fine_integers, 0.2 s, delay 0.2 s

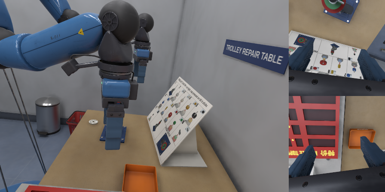R 459 -448 277, 0 0 -100, 0 100 0, 94. L 603 -6 290, 0 0 -100, 0 100 0, 94. Base. Camera 420 -837 499, 24 91 -33, 97 -22 12
45866,-44774,27707,1,-31392,-56,9400,60329,-618,28952,-8,-31394,-59,9400,0,0,0

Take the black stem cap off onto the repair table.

45728,-44476,27900,1,-31412,-2,9400,60221,-364,29004,-8,-31412,-5,9400,-42,91,2
